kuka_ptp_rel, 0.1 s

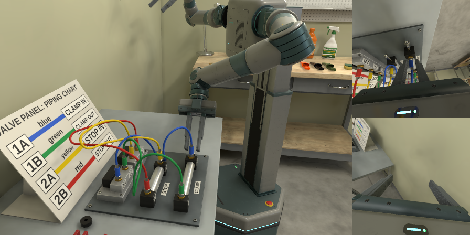R joints 7 82 51 138 -83 94 24, 422 -435 483, 76 14 -64, 30 -94 16, 128. L joints 90 62 -121 122 -143 92 -48, 546 511 83, 35 61 -71, -87 50 0, 28. Torso joints 786. Base. Camera 839 1251 549, -28 -87 -41, -95 30 0

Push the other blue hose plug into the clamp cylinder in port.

L: PTP_REL {A1 0.62, A2 -0.13, A3 0.47, A4 1.79, A5 0.87, A6 1.80, A7 0.56}
